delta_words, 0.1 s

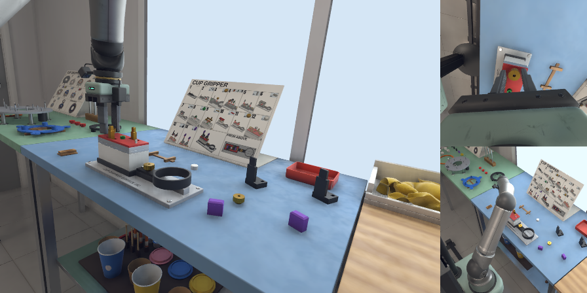R -296 138 649, 0 100 0, 31 0 95, 33. Base. Camera 246, 2 25 97, 100 -8 0

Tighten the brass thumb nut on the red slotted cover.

R ccw 25 B500500500
